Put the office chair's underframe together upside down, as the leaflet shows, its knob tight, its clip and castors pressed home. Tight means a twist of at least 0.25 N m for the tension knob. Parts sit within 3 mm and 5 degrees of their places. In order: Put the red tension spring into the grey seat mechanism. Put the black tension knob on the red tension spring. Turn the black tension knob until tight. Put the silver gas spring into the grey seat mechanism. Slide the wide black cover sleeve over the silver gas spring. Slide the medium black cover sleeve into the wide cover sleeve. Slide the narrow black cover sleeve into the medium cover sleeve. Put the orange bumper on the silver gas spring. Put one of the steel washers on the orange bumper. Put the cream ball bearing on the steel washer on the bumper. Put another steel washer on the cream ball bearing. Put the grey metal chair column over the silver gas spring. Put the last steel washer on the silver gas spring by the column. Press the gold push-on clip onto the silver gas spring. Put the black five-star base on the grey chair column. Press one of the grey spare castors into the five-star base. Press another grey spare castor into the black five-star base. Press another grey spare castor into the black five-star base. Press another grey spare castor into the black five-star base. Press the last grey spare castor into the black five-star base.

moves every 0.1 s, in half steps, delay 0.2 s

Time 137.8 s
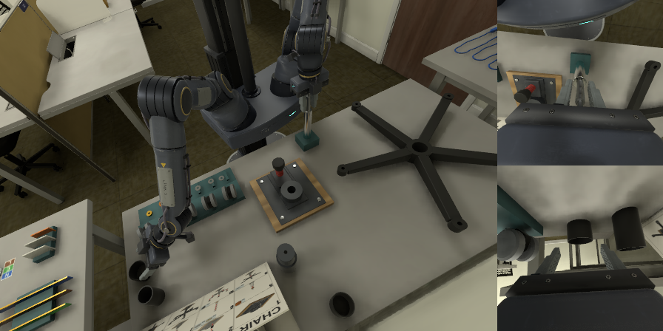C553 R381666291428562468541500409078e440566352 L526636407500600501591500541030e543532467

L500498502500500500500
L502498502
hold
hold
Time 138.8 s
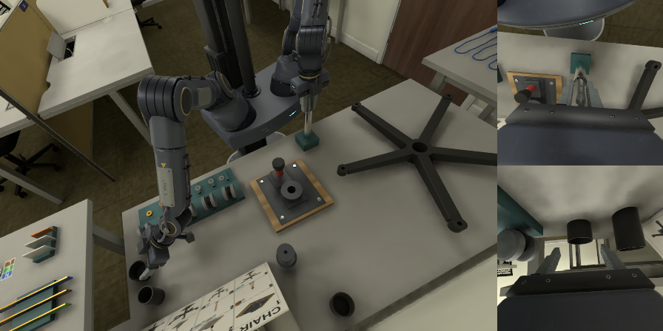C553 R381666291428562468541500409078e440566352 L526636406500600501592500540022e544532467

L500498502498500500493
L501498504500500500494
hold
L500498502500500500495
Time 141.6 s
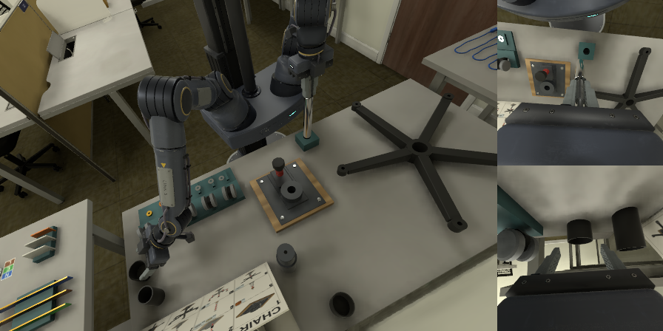C553 R381666291428562468541500409078e440566352 L523612392500600501592500540014e542532464

L488496423
L485496426
L483498428
L479500435
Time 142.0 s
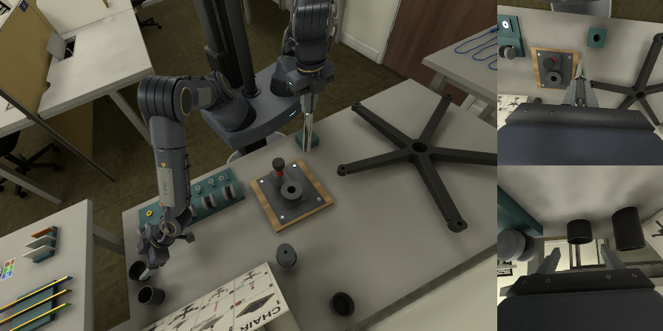C553 R381666291428562468541500409078e440566352 L520612375500600501592500540014e537536449

L473500438
L469496446
L467496449
L465496449
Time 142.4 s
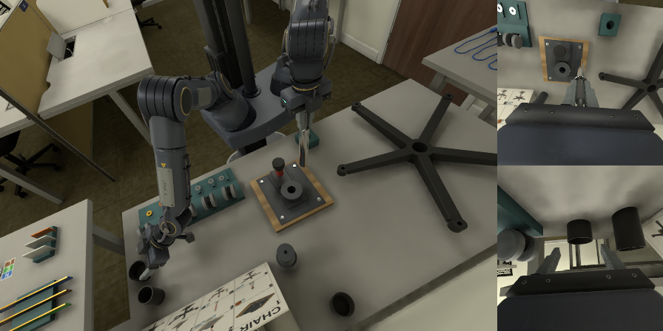C553 R381666291428562468541500409078e440565352 L514613361500600501592500540014e532542436

L465498449
L464500451
L467504455
L479514472
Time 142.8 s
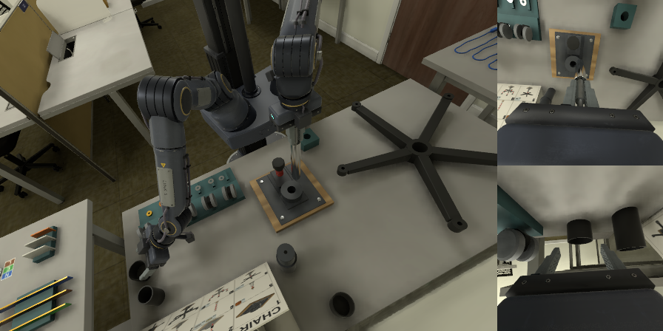C553 R381666291428562468541500409078e440565352 L506613349500600501592500540014e526549425

L490522488
L498520500
L502516502
hold
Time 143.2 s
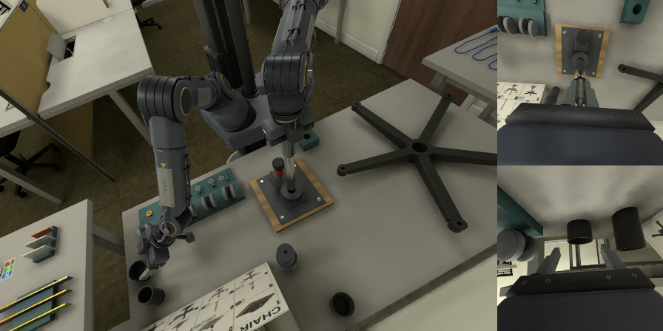C553 R381666291428562468541500409078e440565352 L503617345500600500592500540014e523553421

hold
hold
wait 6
L501500504
L501504504
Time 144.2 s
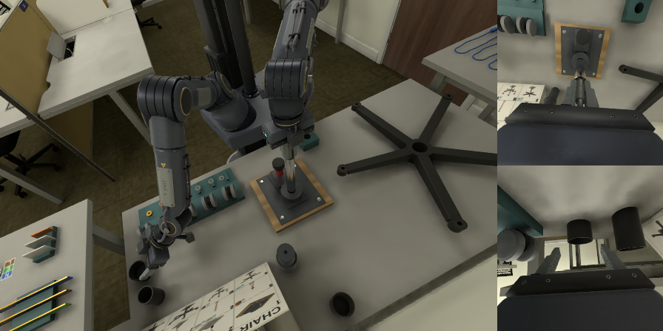C553 R381666291428562468541500409078e440565352 L503619345500600500592500540014e524553420

L501504504502500502500
L501504504
L500506502500500500500
L500506502
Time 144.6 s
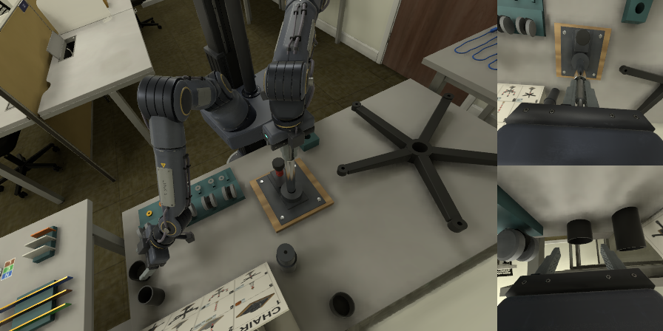C553 R381666291428562468541500409078e440565352 L504621345499600501592500540014e524554420

L502506502
L502508502
L500510502
L500510502
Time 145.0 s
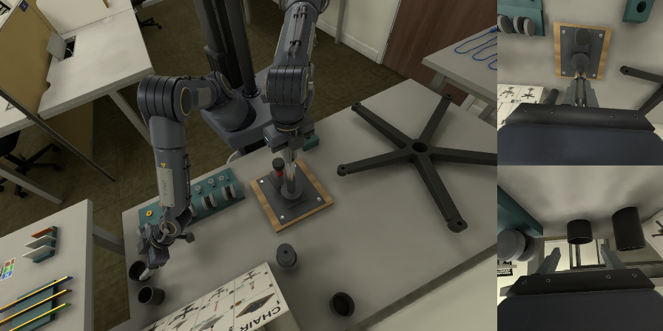C553 R381666291428562468541500409078e440565352 L504623345500600501592500540014e524554420

L500510502
L500510502
L500506502
L500504502
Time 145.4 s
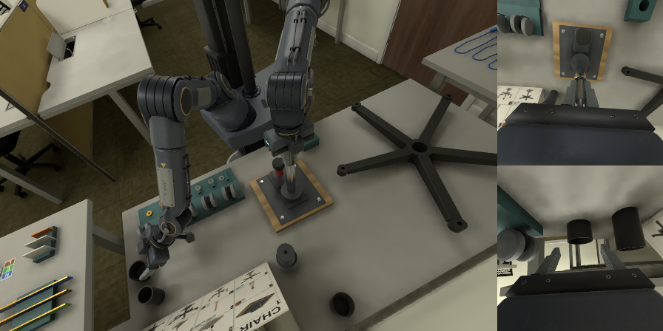C553 R381666291428562468541500409078e440565352 L504626345500600501592500540014e524555419

hold
hold
hold
hold
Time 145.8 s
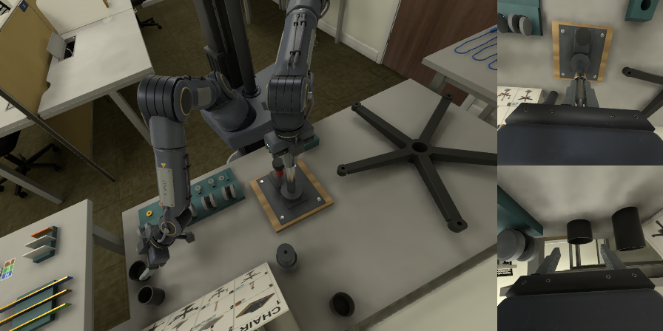C553 R381666291428562468541500409078e440565352 L504628345500600501592500540014e524555419

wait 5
L499496504
L499500504
L499502504
L500504502500500502500
L500504502
L499506504
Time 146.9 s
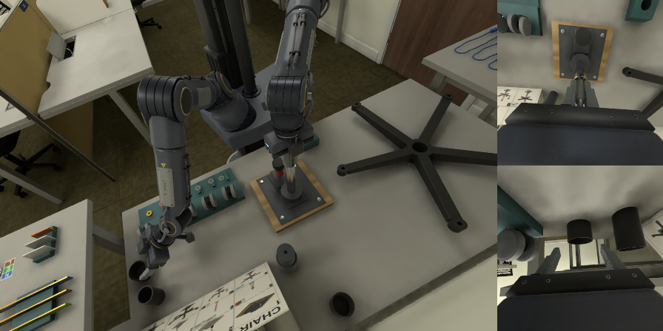C553 R381666291428562468541500409078e440565352 L503628345500600501592500540014e524555419

L499508504
L499510504
hold
hold
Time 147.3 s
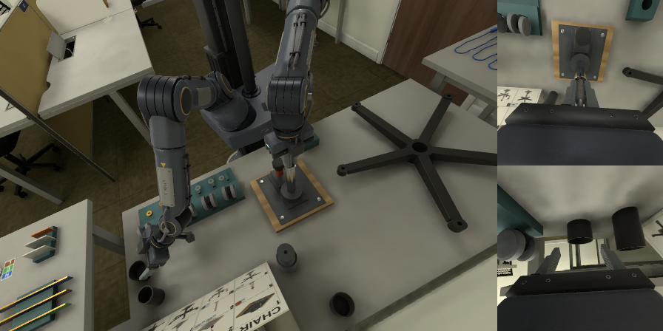C553 R381666291428562468541500409078e440565352 L504629345500600501592500540014e524555419

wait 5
L500510502500500500530
L500506502
L500504502
L502496502500500502531
L501474504
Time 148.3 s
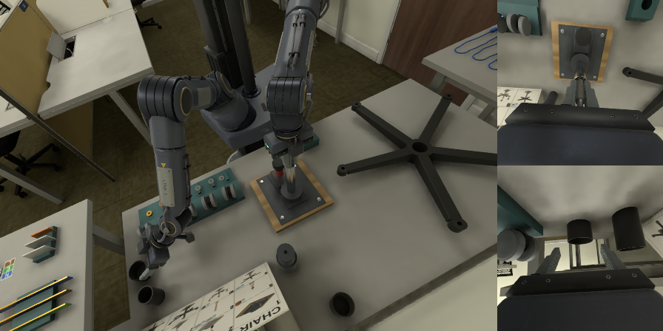C553 R381666291428562468541500409078e440566352 L503629345500600501592499540025e524555419

L501452504500500500512
L500430502500500500500
L500414502500500500510
L501404506498500500500
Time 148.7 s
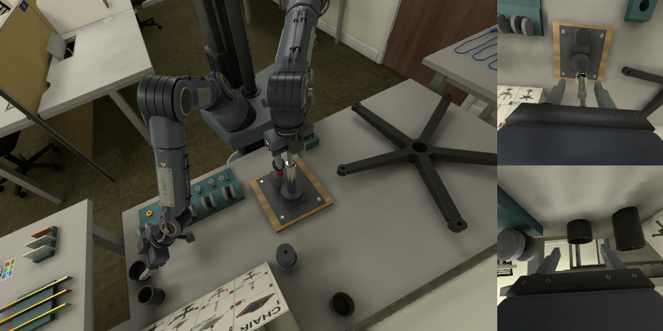C553 R381666291428562468541500409078e440565352 L503622345500600501592500540059e524554420

L501408516496502499509
L503436539488508498500
L503466564481514494507
L501486582475518493500
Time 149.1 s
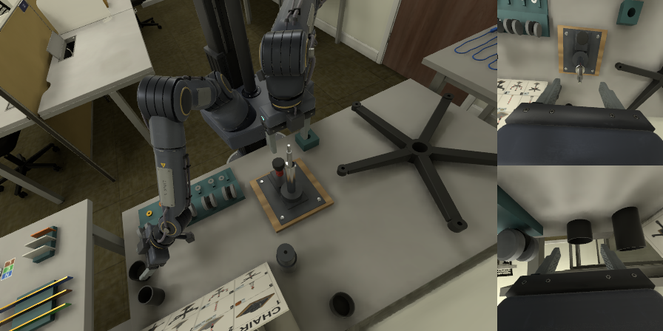C553 R381666291428562468541500409078e440565352 L504603347500600498592501539078e524548426

L499496585472518495508
L499502585472518495500
L501504584475518493507
L501502584475518493500
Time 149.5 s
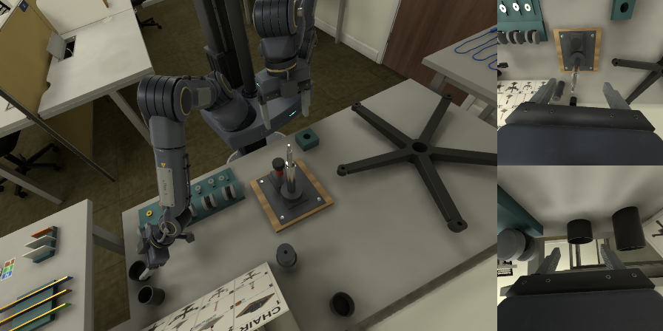C553 R381666291428562468541500409078e440565352 L504601361502598482596503528093e529536446

L501500586475518493507
L501498586475516493500
L499498585475516493503
L498500569480514496500
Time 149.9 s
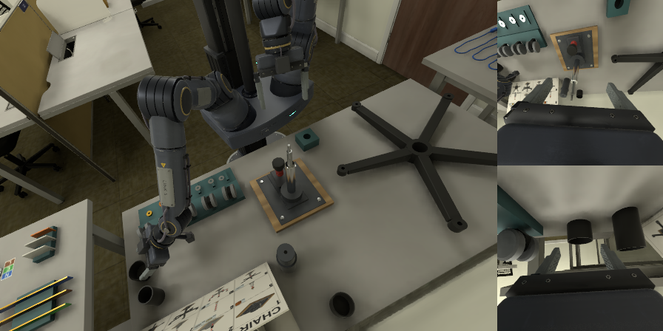C553 R381666291428562468541500409078e440566352 L504601381503592460599502512107e539530475

L498502544488510498500
L500502524494504497500
hold
L499498504500500500500
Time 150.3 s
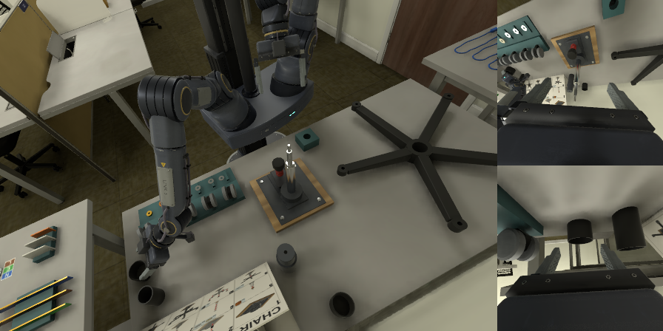C553 R381666291428562468541500409078e440566352 L504602393501585448600501503110e545532487

hold
hold
L502500502
hold
hold
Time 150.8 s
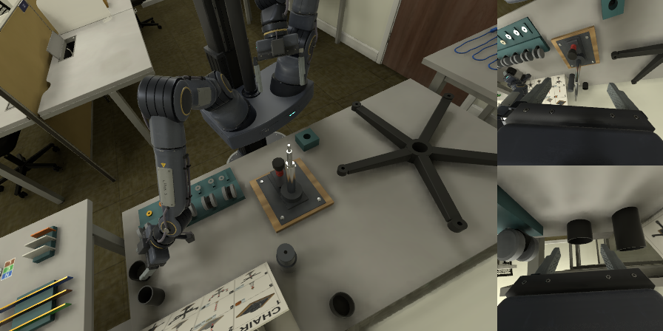C553 R381666291428562468541500409078e440566352 L504602394501585448600500503110e545532487

hold
R496506499
R489514496500500500503
R483522493
R481526492
R477530490500502500500
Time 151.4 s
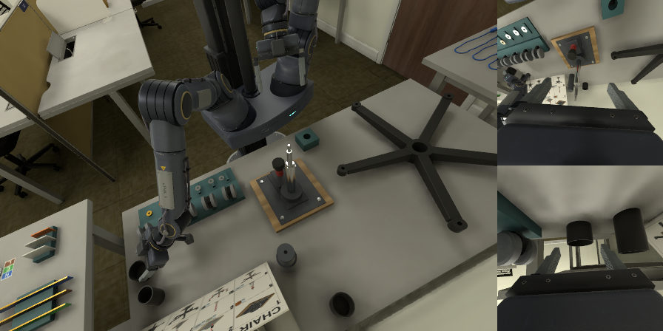C553 R379669290428562468541500409078e440569350 L504602394501585448600500503110e545532487

R477530490500502500496
R479530490500500500495
R481528494
R484520497
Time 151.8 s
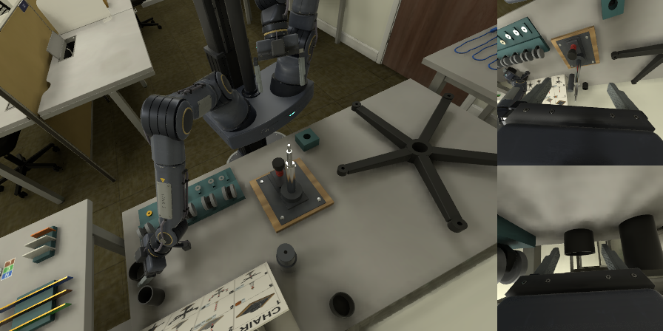C553 R374676288428562469540500408081e438576346 L504602394501585448600500503110e545532487

R490512498
R496506499
R498500502
hold
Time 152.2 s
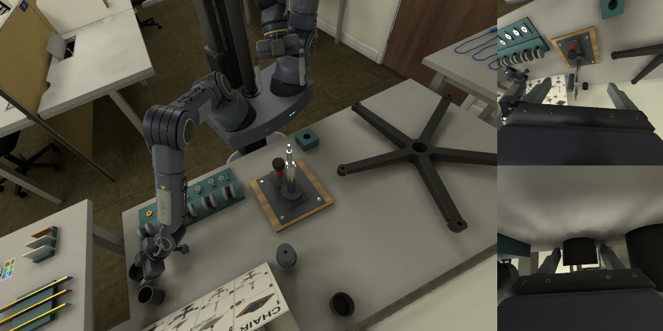C553 R372680287428562469540500408076e437580344 L504602394501585448600500503110e545532487

R500496502500500500503
hold
hold
R502498502498500500497
hold
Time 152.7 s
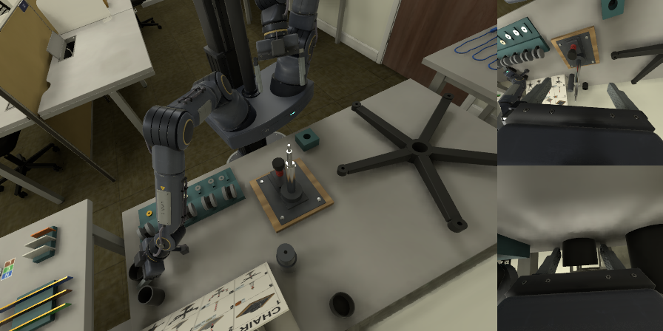C553 R372680287428562469540500408076e437580344 L504602394501585448600500503110e545532487

R500498502500500500497
hold
R500498502500500500497
hold
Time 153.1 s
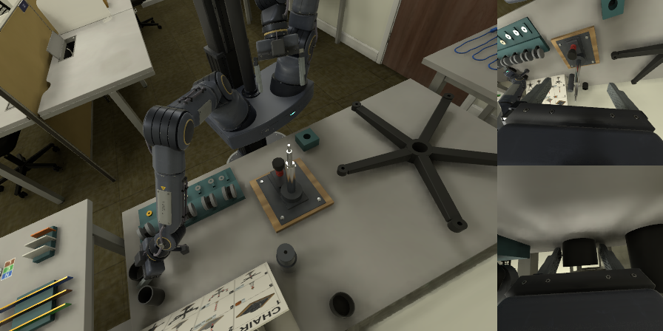C553 R372680287428562469540500408073e437580344 L504602394501585448600500503110e545532487

hold
R502498502500500500497
R502498502500500500497
hold
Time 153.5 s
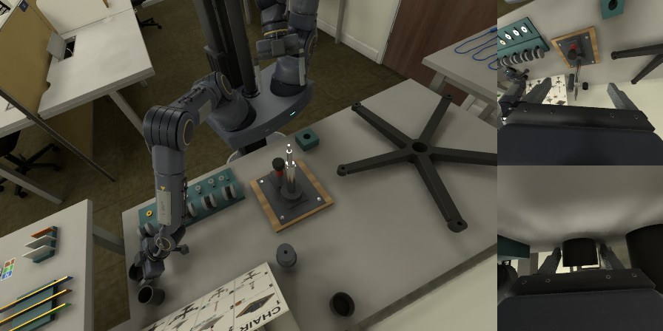C553 R372680287428562469540500408070e437580344 L504602394501585448600500503110e545532487

R500496502
R500496502500500500497
R500498502500500500497
R500498502
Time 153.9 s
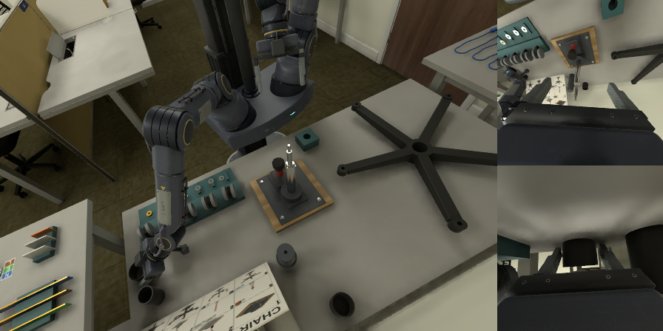C553 R372680287428562469540500408067e437580344 L504602394501585448600500503110e545532487

hold
R500496502500500500496
R500498502500500500497
hold
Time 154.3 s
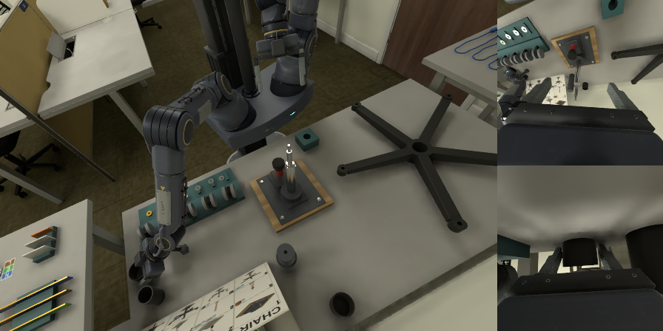C553 R372680287428562469540500408070e437580344 L504602394501585448600500503110e545532487

R502498502
hold
R502496502498500502497
hold
R500498502500500500500
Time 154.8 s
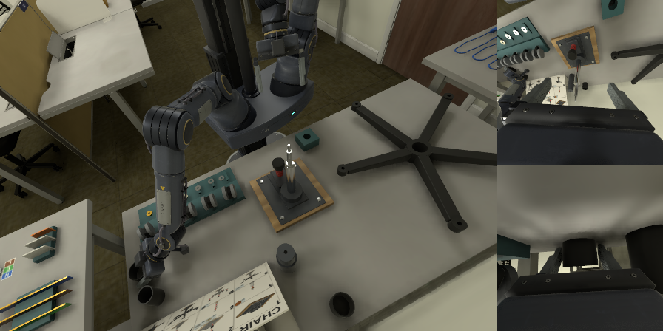C553 R372680287428562469540500408067e437580344 L504602394501585448600500503110e545532487

R500498502500500500508
hold
R500498502500500500497
hold
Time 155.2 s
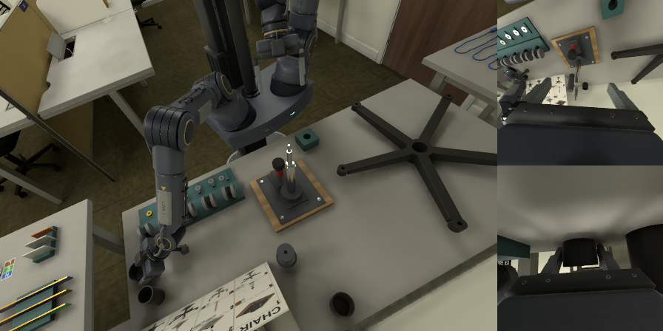C553 R372680287428561468540500408064e437580344 L504602394501585448600500503110e545532487

hold
hold
R502496502500500500497
hold
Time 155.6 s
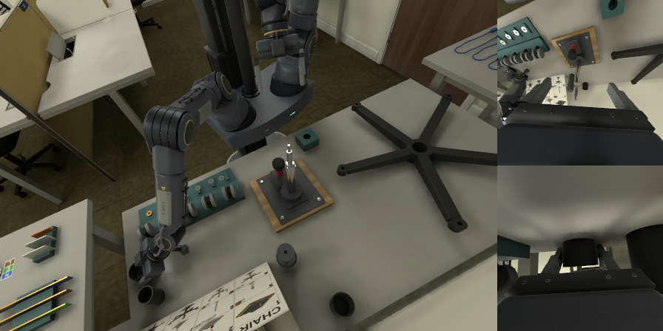C553 R372680287428561469540500408061e437580344 L504602394501585448600500503110e545532487

R500498502500500500497
R500498502
hold
R502498502500500500496
R500498502500500500508
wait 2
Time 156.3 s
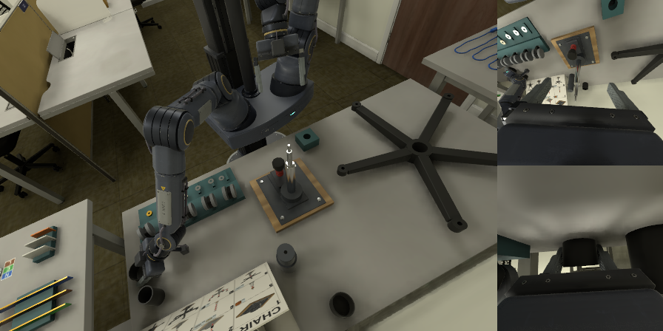C553 R372680287428562469540500408059e437580344 L504602394501585448600500503110e545532487

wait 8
R504482503
R507464505
R509446506
R513434508500496500500
R524426515500488500500
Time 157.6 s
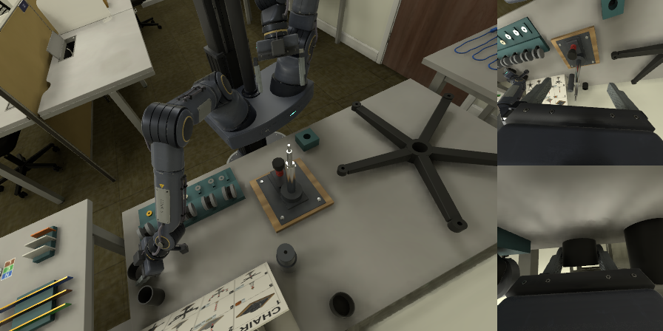C553 R372675287428562469540500408059e437574347 L504602394501585448600500503110e545532487

R535420521500482500500
R546420527500476500500
R552422530500472500500
R554428526500468500500
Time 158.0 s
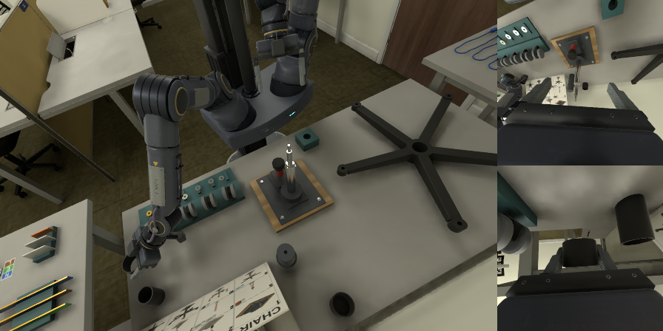C553 R379660290431562461549500413059e438558358 L504602394501585448600500503110e545532487

R551436521500468500500
R547448519500466500500
R544460516500466500500
R542466514498466500500
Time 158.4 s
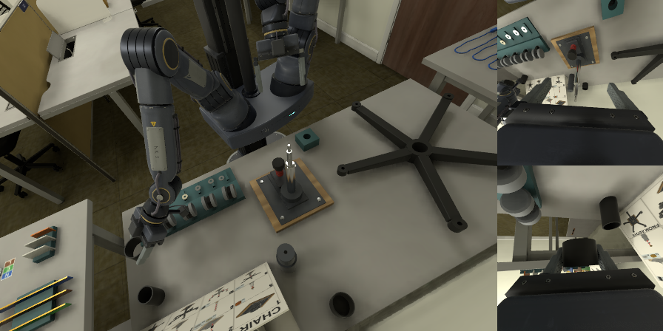C553 R390645295443562446569500427059e435545374 L504602394501585448600500503110e545531487

R542466514498466500500
R544466516500466500500
R544466516500466500500
R542466516500466500500
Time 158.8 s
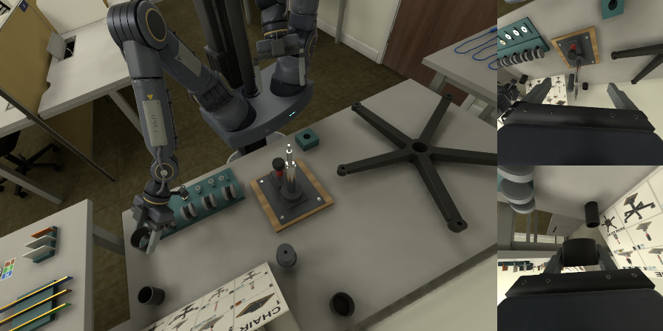C553 R399638298458562433585500447059e428539386 L504602394501585448600500503110e545532487

R542466516500464500500
R542468516500466500500
R542468516500468500500
R532474512500476500500
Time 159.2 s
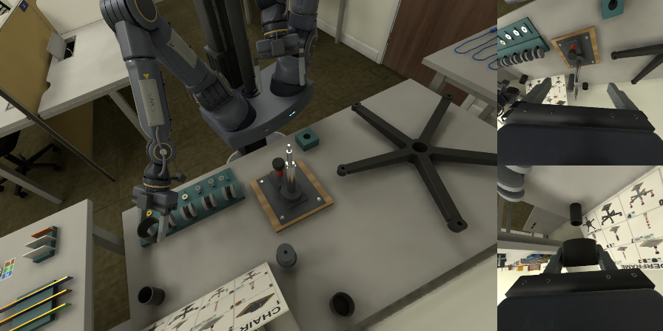C553 R409631301477562425596500471059e423535398 L504602394501585448600500503110e545532487

R523482510500484500500
R515488507500488500500
R513486506500490500500
R511484506498490500500
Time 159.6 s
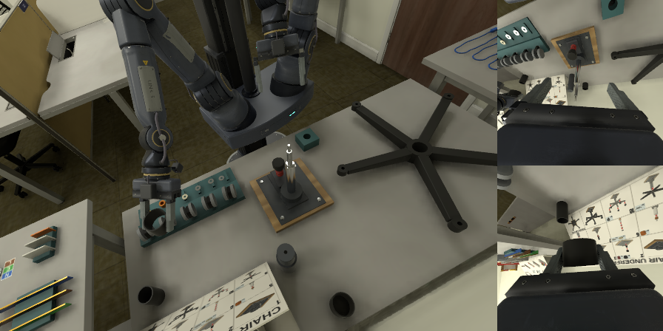C553 R415626303489562422599501487059e421534404 L504602394501585448600500503110e545532487

R513486508498488500500e478502518
R522488512500482498500
R538480517500470498500
R549474523502462498500
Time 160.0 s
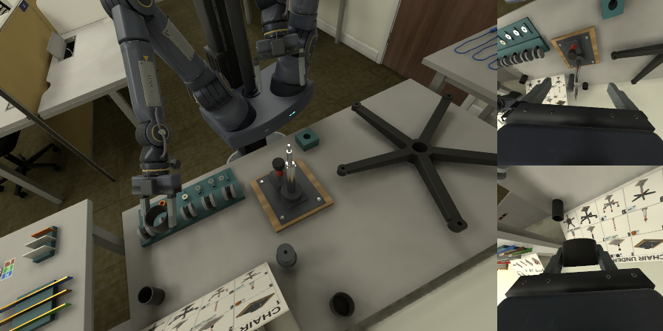C553 R417624304495561421600501494059e418534408 L504602394501585448600500503110e545531487

R547470523500464498500
R545468520500464500500e471512537
R547474521500464500500
R549478521500464500500e480508519
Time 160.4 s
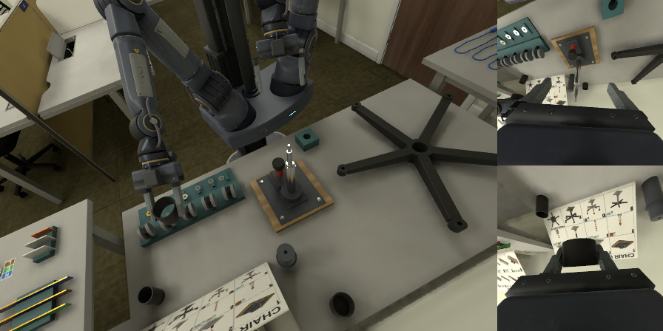C553 R427618308515562423598500519059e409537418 L504602394501585448600500503110e545531487

R549480521500464500500
R547482519500466500500e491504504
R545484518500466500500e498502500
R547484521500466500500e503500496
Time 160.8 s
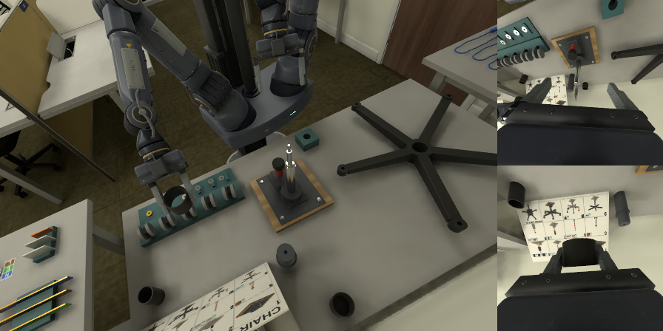C553 R437614312535562430589500545059e405539420 L503602394501585447600500503110e545531487

R549484523500464498500e505498493
R549484523500464498500
R547484523498466500500e512492488
R545484522498466500500
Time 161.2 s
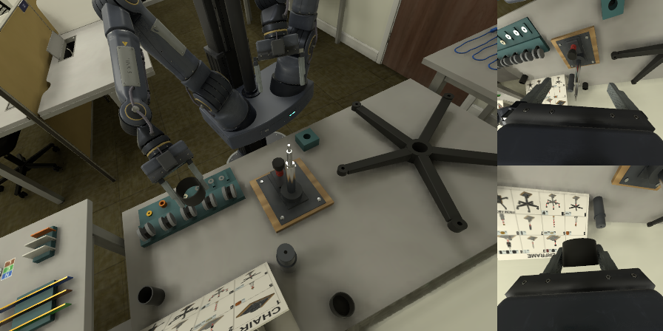C553 R447611316552562441575500566059e406538419 L504602394501585448600500503110e545532487

R545484522500466500500
R545484522500464500500
R544486524500464500500
R544484524500466500500
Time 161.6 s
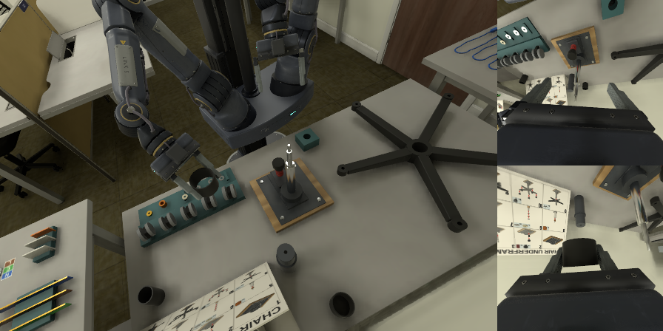C553 R457608320565562456556500583059e409537415 L504602394501585447600500503110e545531487

R542484524500466500500
R542482524500464500500
R542484526500466500500
R544484528500466498500
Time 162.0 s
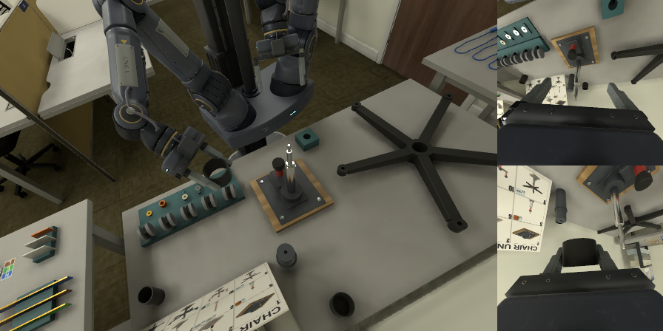C553 R466605325574562475532500595059e414535410 L504602394501585447600500503110e545531487

R546484529500464498500
R548488529500466500500
R553492530500470500500
R563494534500472500500
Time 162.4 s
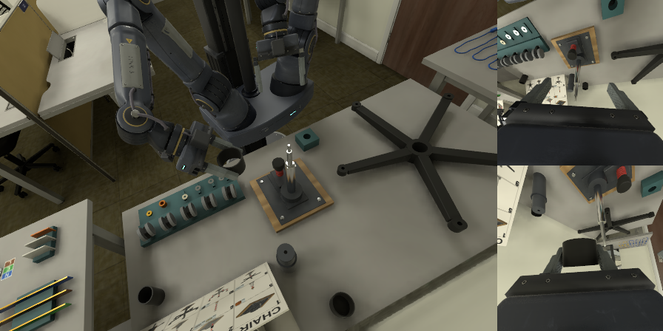C553 R475602331579562495506500600059e421534404 L504602394501585448600500503110e545531487

R567498533500474500500
R569498535500472500500
R568498539500472500500e544498482
R566498538500472500500
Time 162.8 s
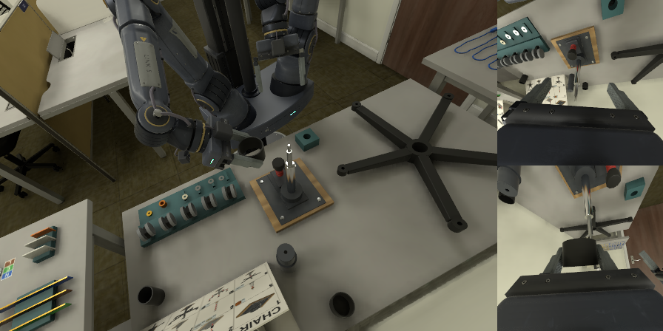C553 R487601336578562510488500599059e426533401 L504602394501585448600500503110e545531487

R565498536500474498500
R553500530500478498500
R537498521500484500500
R518498511500492500500
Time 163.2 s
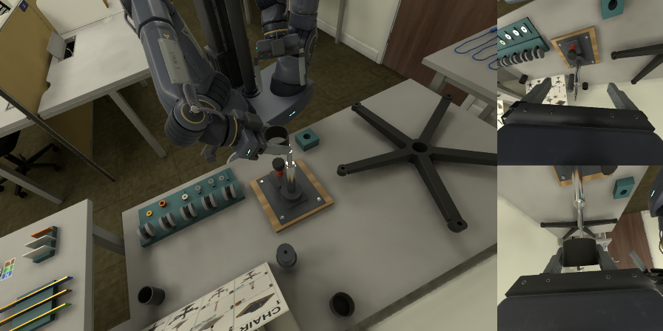C553 R503601345574561528465500594059e438533396 L504602394501585448600500503110e545531487

R507498505
hold
hold
hold
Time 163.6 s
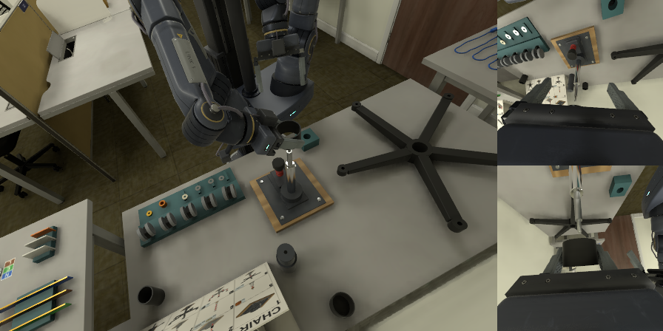C553 R507601346572561532460500592059e440533395 L504602394501585448600500503110e545531487

hold
hold
R499500504
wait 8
R500510502
R500524502
